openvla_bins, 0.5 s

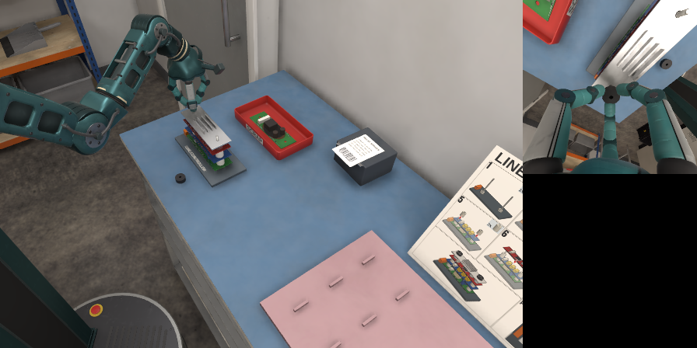R -188 -195 1050, 1 67 74, -73 51 -45, 21, tips 0 -17 152, 17 10 152, -17 10 152. Base. Camera 790, -1 -67 -74

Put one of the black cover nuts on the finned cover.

128 134 135 128 128 128 12 128 128 128 128 128 128 128 128 128 128 128 128
